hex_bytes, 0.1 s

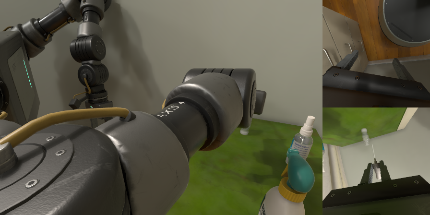R 201 208 487, 41 36 84, -90 0 44, 20. L -196 396 597, 8 98 -19, -68 19 71, 99. Camera 964, 0 44 90, 100 -1 0

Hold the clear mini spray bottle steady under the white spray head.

7FB80280E7FF800800D9B81B75B7F187D81D738209
